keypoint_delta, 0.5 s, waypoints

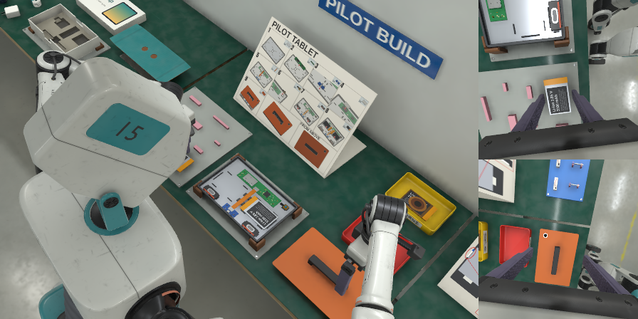R 311 1147 540, 0 100 0, -73 0 -69, 128. L -154 1290 970, 0 100 0, -70 0 -72, 70. Base. Camera 1313, 2 80 60, 100 -3 0

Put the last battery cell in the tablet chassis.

R500500500500500500500500500 L500498500514500513487500486 B500500500
